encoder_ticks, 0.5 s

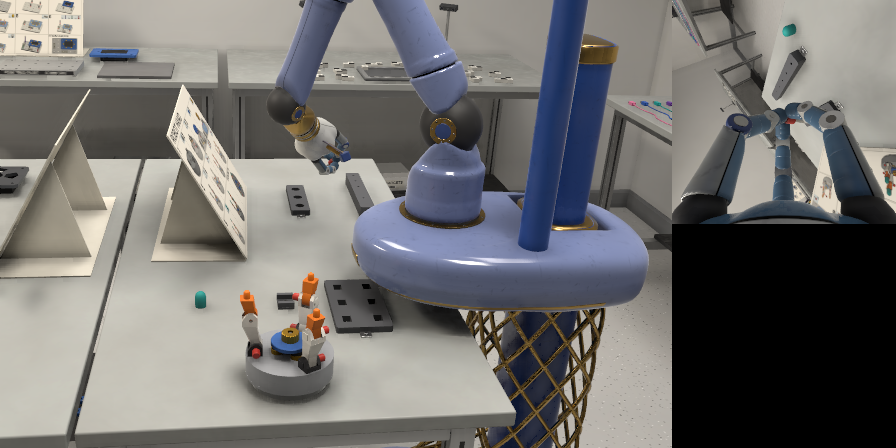R joints 31 24 7 137 -65 60 28, 225 -283 992, -47 -62 -63, 85 -13 -52, 3, tips 0 -4 144, 11 4 146, -11 5 146. Torso joints 591. Base. Camera 470 1318 1526, -15 -91 -39, -99 14 4
2401,2324,2131,3603,1304,2732,2362,3,0,-4,144,11,4,146,-11,5,146,591,0,0,2048

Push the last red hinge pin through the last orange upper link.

2251,2244,2274,3611,1542,2785,2690,0,0,-1,142,-1,0,140,2,1,139,591,0,0,2048
